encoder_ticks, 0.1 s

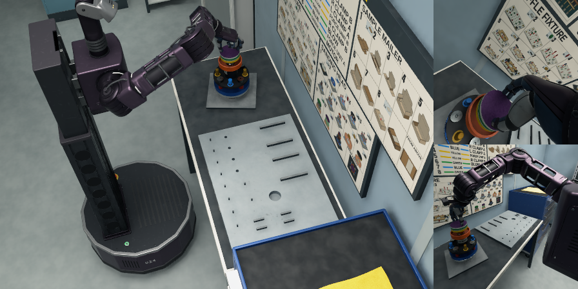R joints 119 5 -115 97 -102 68 -80, 515 81 239, 0 0 -100, 100 -8 0, 49, tips 13 9 105, 20 71 106, 5 70 105, -9 33 55, -18 33 50. Torso joints 590. Base. Camera 131 -1399 1577, 12 61 -78, 96 -28 -7
3403,2101,739,3151,890,2827,1140,49,13,9,105,20,71,106,5,70,105,-9,33,55,-18,33,50,590,0,0,2048

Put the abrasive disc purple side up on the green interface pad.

3401,2101,738,3151,889,2826,1141,45,13,12,105,20,70,106,5,69,105,-9,33,55,-17,33,50,590,0,0,2048
